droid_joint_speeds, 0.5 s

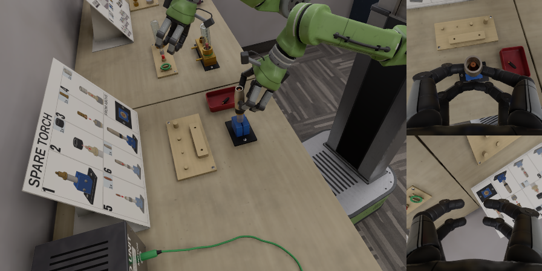R joints 5 0 52 78 141 118 88, 635 -248 209, 57 -4 -82, 57 74 36, 30, tips 19 -23 131, 18 23 131, -18 23 130, -18 -23 131. L joints -26 -29 70 72 152 93 -117, 526 -20 115, 51 -24 -82, -43 -90 0, 19, tips 16 15 129, 18 -20 130, -18 -5 130, -18 5 131. Torso joints 752. Base. Camera 828 455 640, -22 -62 -75, -88 46 -12

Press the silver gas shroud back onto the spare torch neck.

[0.00, -0.02, 0.01, 0.02, 0.00, 0.01, 0.00, 0.76, 0.000, 0.000, 0.000, 0.000, 0.000, 0.000, 0.000, 0.000, 0.000, 0.000, 0.000, 0.000, -0.01, -0.02, 0.04, 0.02, -0.03, 0.05, -0.01, 0.97, 0.000, 0.000, 0.000, 0.008, 0.001, 0.000, 0.000, 0.000, 0.000, 0.000, 0.000, 0.000, 0.001, 0.000, 0.000, 0.000]
